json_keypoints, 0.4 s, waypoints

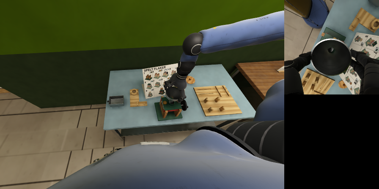R 477 -316 278, 0 0 -100, 95 32 0, 105, tips 0 -66 177, 15 62 178, -15 62 178. Base. Camera 125 -23 894, 53 -11 -84, -20 -98 0
{"arm": {"points": [477.4, -316.5, 398.0, 418.2, -336.2, 277.9, 536.8, -296.4, 278.1], "thumb": [0.0, -65.9, 176.8], "index": [15.2, 61.7, 178.1], "middle": [-15.2, 61.8, 178.0]}, "base": [0.0, 0.0, 0.000]}

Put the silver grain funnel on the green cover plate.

{"arm": {"points": [476.3, -333.6, 388.6, 424.2, -351.4, 268.6, 528.6, -316.4, 268.6], "thumb": [0.0, -48.2, 177.0], "index": [15.2, 47.1, 178.1], "middle": [-15.2, 47.1, 178.1]}, "base": [0.1, 0.0, 0.000]}
